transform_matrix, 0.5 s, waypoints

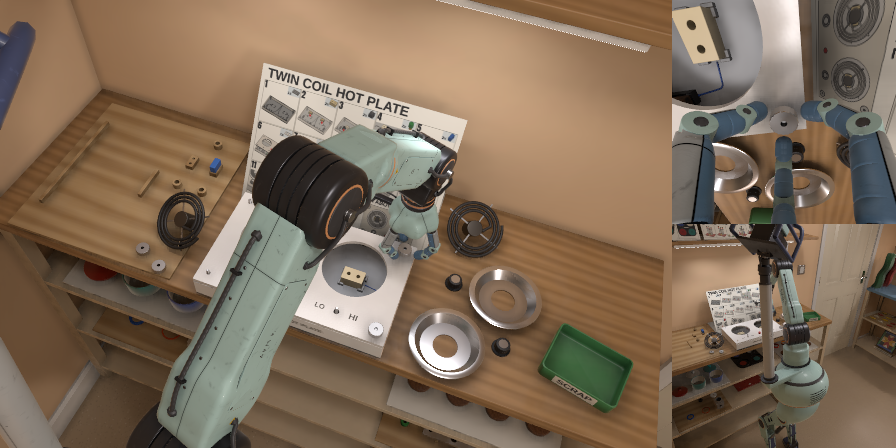R 501 -159 78, 1 0 -100, 79 -61 1, 36, tips 0 -26 146, 23 13 146, -23 13 147. Base. Camera -177 -218 1030, 57 17 -80, 35 -94 5
matrix: 0.610 0.792 0.007 0.501 0.792 -0.610 -0.002 -0.159 0.003 0.007 -1.000 0.078; gripper: 0.036; thumb: 0.000 -0.026 0.146; index: 0.023 0.013 0.146; middle: -0.023 0.013 0.147
base: 0.000 0.000 0.000

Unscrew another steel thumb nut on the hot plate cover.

matrix: 0.973 -0.232 0.010 0.501 -0.232 -0.973 0.001 -0.159 0.009 -0.003 -1.000 0.078; gripper: 0.037; middle: -0.022 0.013 0.147
